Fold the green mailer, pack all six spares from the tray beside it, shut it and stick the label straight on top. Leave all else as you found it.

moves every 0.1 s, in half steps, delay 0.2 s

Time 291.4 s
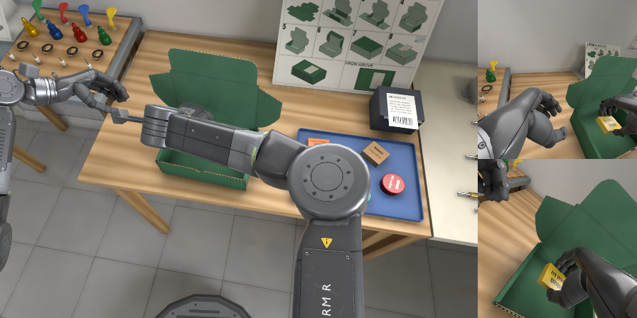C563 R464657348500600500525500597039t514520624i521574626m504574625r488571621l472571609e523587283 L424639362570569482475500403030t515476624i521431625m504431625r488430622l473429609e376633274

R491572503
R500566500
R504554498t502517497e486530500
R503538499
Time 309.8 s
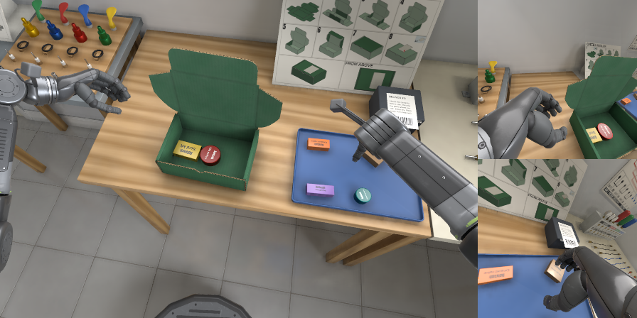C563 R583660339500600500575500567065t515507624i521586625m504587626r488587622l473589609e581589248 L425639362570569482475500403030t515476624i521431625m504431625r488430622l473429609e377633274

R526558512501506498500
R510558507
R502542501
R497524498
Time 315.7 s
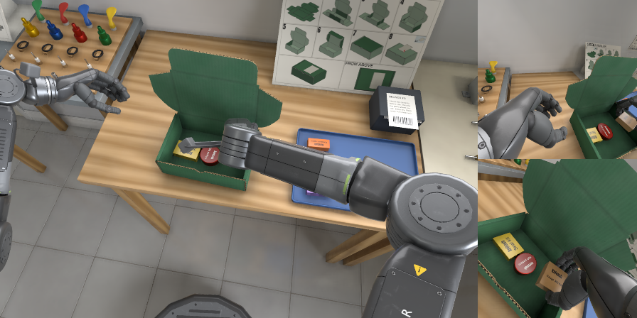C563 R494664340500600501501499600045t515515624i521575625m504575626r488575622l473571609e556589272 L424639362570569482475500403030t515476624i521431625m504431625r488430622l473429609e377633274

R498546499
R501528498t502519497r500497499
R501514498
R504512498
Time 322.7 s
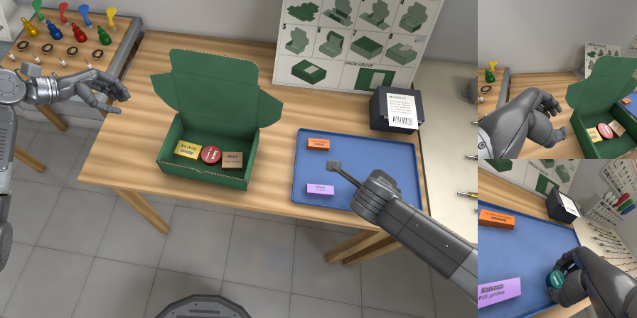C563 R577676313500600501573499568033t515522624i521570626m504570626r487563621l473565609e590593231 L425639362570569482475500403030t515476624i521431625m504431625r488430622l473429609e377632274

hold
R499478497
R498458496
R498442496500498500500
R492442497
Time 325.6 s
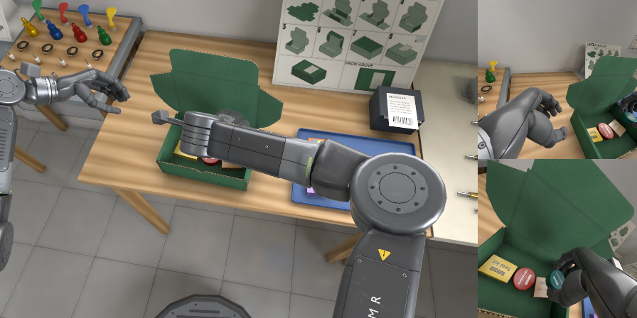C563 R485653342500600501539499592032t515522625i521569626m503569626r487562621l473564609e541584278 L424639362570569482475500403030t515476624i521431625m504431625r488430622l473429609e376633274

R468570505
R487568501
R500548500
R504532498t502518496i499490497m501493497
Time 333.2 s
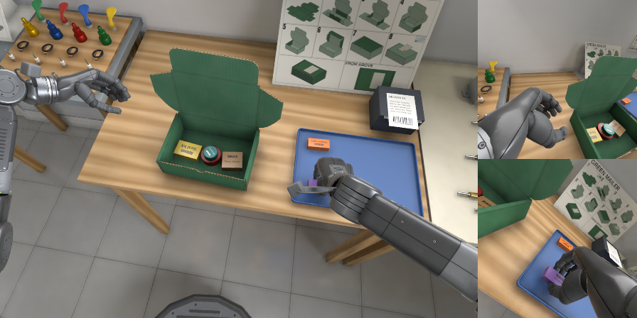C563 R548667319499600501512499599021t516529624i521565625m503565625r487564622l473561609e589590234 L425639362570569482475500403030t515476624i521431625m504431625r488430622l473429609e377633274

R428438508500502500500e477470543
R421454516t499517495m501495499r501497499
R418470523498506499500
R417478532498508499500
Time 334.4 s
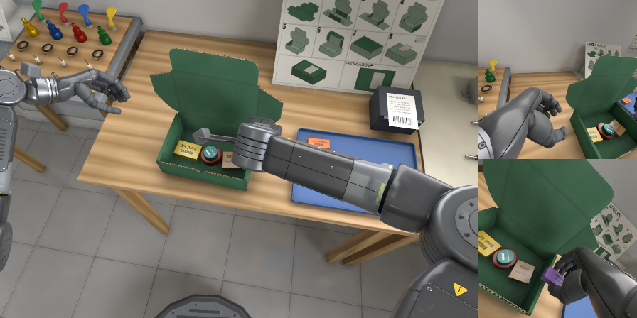C563 R503652336500600501522499597021t516529624i521565625m504565625r488564622l473561609e560582268 L424639362570569482475500403030t515476624i521431625m504431625r488430622l473429609e377633274

R408500524500502500500
R407500523500502500500e413506539
R411502524500504500500
R418504521
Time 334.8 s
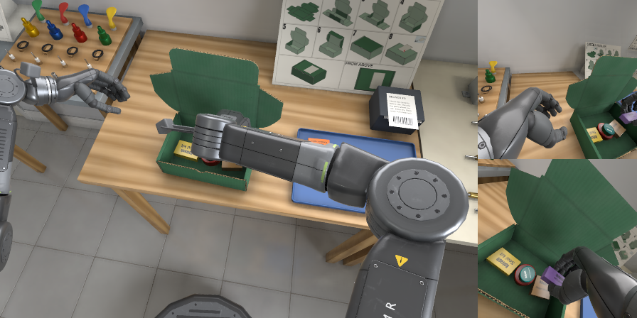C563 R485652342500600500524500597021t516529624i521565625m504565625r488564622l473561609e544583277 L424639362570569482475500403030t515476624i521431625m504431625r488430622l473429609e376633274

R423506519502502501500
R429512518e423516517
R434534517
R444558514
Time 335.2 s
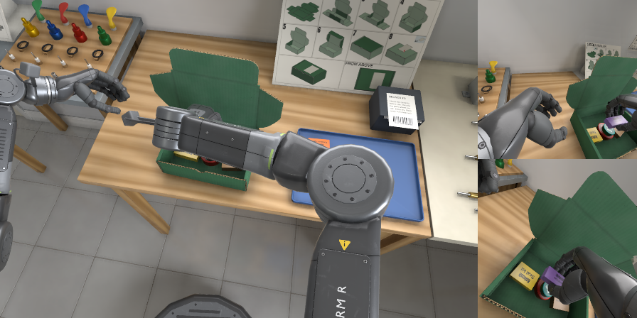C563 R469654347500600501525500597021t516529624i521565625m504565625r488564622l473561609e529586282 L424639362570569482475500403030t515476624i521431625m504431625r488430622l473429609e376633274

R467574507
R488566504
R503546499
R504528498
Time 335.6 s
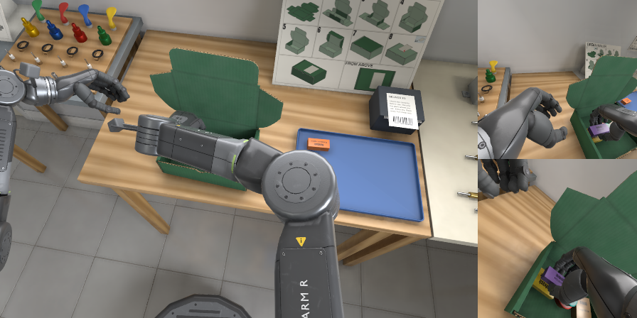C563 R461667349500600500525500597021t516529624i521565625m504565625r488564622l473561609e519594283 L424639362570569482475500403030t515476624i521431625m504431625r488430622l473429609e377633274

R504516498e493506500
R501512498
hold
hold
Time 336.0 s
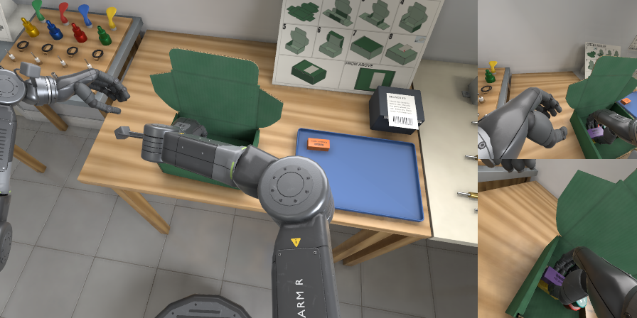C563 R461671349500600501525499597021t516529624i521565625m504564625r488563621l473561609e518596283 L424639362570569482475500403030t515476624i521431625m504431625r488430622l473429609e377633274

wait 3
Rt499509498i500495499m500498499r500499500
Rt501500500i500499500m500499500r500499500
R502504497t500499500i500501500m500501500r500501500l500501500
Rt500499500i500502500m500502500r500502500l500502500
Rt500499500i500503500m500503500r500503500l500503500
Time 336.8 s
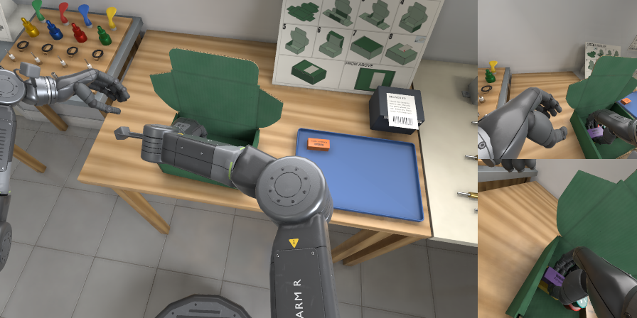C563 R461672349500600501525499597023t516527625i521565626m504565625r488564621l473562609e518597283 L424639362570569482475500403030t515476624i521431625m504431625r488430622l473429609e377633274

Rt500498500i500503500m500503500r500503500l500503500
Rt500492500i500509500m500508500r500509500l500512500
Ri500509500
Rt499495500i500508500r500506500l500509500
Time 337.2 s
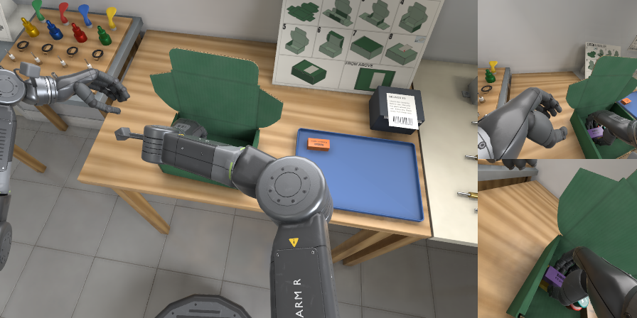C563 R461672349500600501525499597031t516524625i521570626m504570625r488569621l473567609e518597283 L424639362570569482475500403030t515476624i521431625m504431625r488430622l473429609e377633274

Ri500501500l500504500
Ri500498500
hold
R501488498
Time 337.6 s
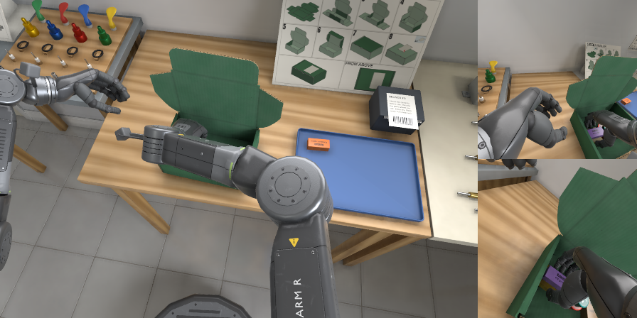C563 R461672349500600501525499597041t515519625i521576626m504574625r488575621l473577610e518597283 L424639362570569482475500403030t515476624i521431625m504431625r488430622l473429609e377633274

R503470499
R504452498
R505438496
R521432490
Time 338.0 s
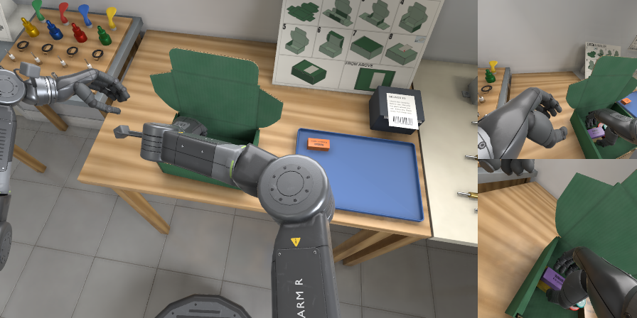C563 R461668349500600501525499597041t515519625i521574626m504574625r488575621l473577609e519594283 L424639362570569482475500403030t515476624i521431625m504431625r488430622l473429609e377633274

R549430484e555452493
R575442477
R586464477
R586484474
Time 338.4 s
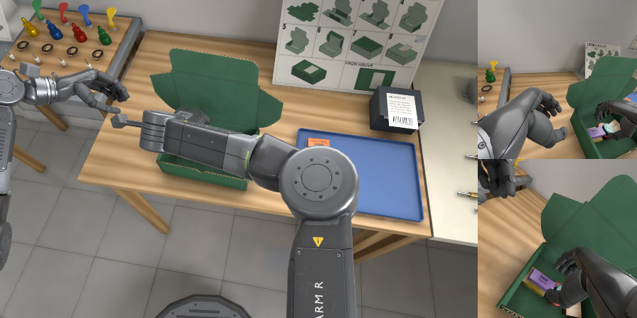C563 R467656347500600501525499597041t515519625i521574626m504574625r488575621l473577609e525588282 L424639362570569482475500403030t515476624i521431625m504431625r488430622l473429609e377633274

R584492473498498499500e577486476
R586494470
R591496470500498500500
R594494473500498500500e581492459
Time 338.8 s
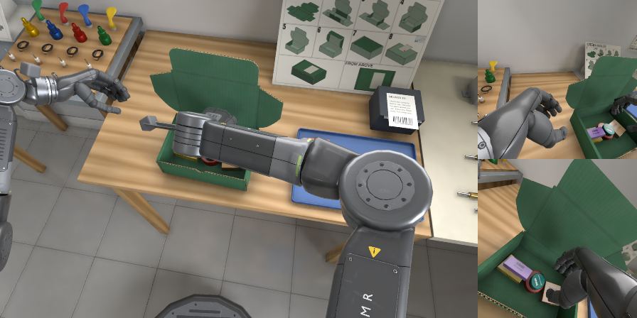C563 R486653341500600501524499597041t515519625i521574626m504574625r488575621l473577609e545583276 L424639362570569482475500403030t515476624i521431625m504431625r488430622l473429609e376633274

R596496476500496500500
R596496484
R596500488e569502452
R595500497500498500500
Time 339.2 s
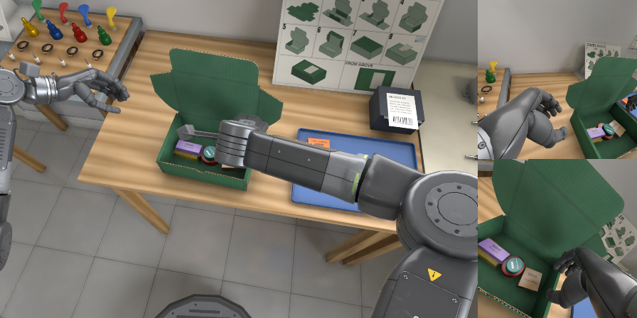C563 R504652337500600502522499597041t515519625i521574626m504574625r488575621l473577609e561582267 L424639362570569482475500403030t515476624i521431625m504431625r488430622l473429609e377633274

R595500500500496500500
R594502501500494500500
R593504503e546504454
R588508511500496500500
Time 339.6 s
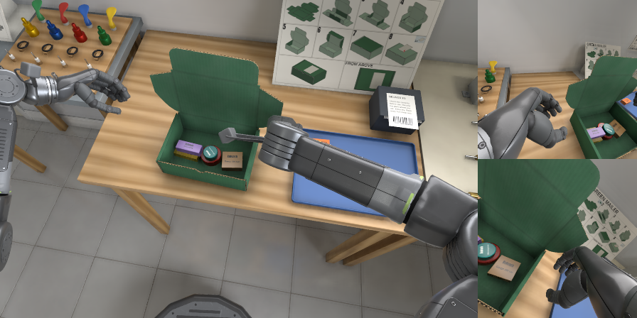C563 R523653336500600501520499598041t515519625i521574626m504574625r488575621l473577609e573584257 L424639362570569482475500403030t515476624i521431625m504431625r488430622l473429609e377633274

R585510526500496500500
R580516542500494500500 L498496499
R577524554500494500500
R564536556500494500500e484518521
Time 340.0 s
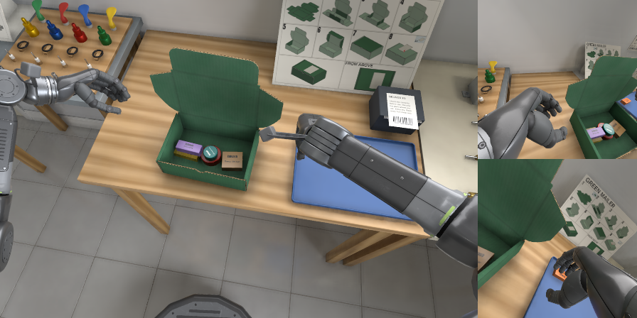C563 R540656341499600501517499599041t515519625i521574626m504574625r488575621l473577609e578586252 L425639362570569482475500403030t515476624i521431625m504431625r488430622l473429609e376633274

R548550550
R532560535
R516566520
R506556509
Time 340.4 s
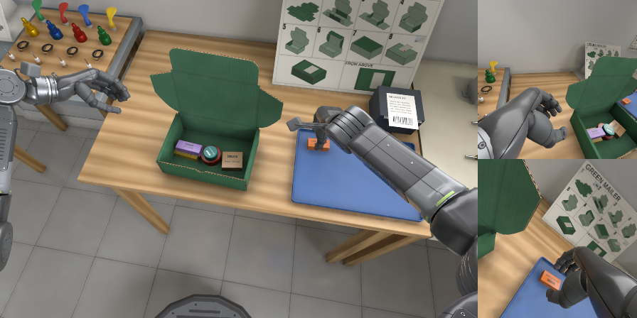C563 R551665351499600500514500599041t515519625i521574626m504574625r488575621l473577609e575590256 L425639362570569482475500403030t515476624i521431625m504431625r488430622l473429609e376633274

R499540502
R497522498
R498512496
R499506497
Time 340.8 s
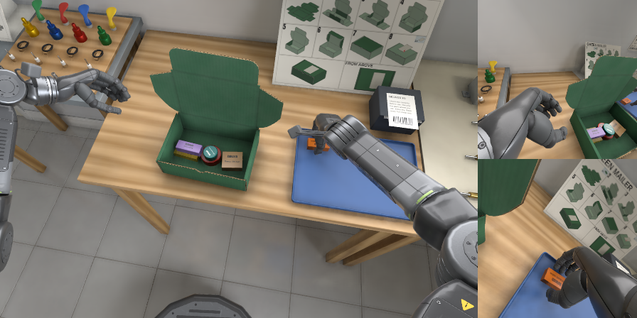C563 R552674352499600501514499599041t515519625i521574626m504574625r488575621l473577609e573595258 L425639362570569482475500403030t515476624i521431625m504431625r488430622l473429609e376633274

hold
hold
R499498497
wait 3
Rt500506500i500495500m500495500r500495500l500496500
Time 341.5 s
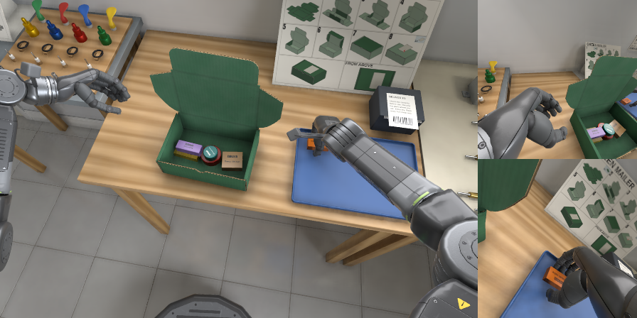C563 R552675352499600501514499599041t515519625i521574626m504574625r488575621l473577609e573596258 L425639362570569482475500403030t515476624i521431625m504431625r488430622l473429609e376633274

hold
Rt500506500i500494500m500495500r500495500
Rt500505500i500494500m500495500r500495500l500496500
Rt500505500i500494500m500495500r500495500l500496500
Rt500502500i500494500m500495500r500495500l500496500
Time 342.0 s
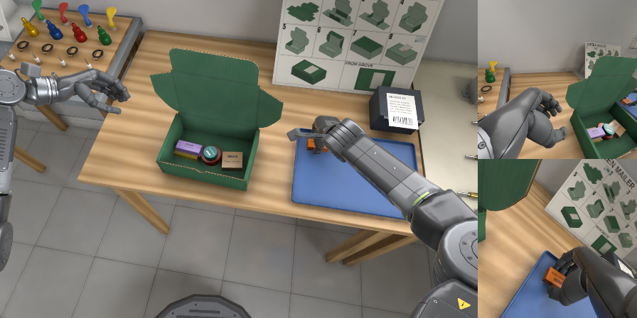C563 R552675352499600501514499599027t515526625i521567626m504568625r488568622l473572610e573596258 L425639362570569482475500403030t515476624i521431625m504431625r488430622l473429609e376633274

Rt500504499i500498499m500499500r500494500l500494500
Rt501511497i500495498m500499499r500499500l500493500
Rt501519495i499493498m500498499r500499499
Rt501520494i499491497m500497498r500498499
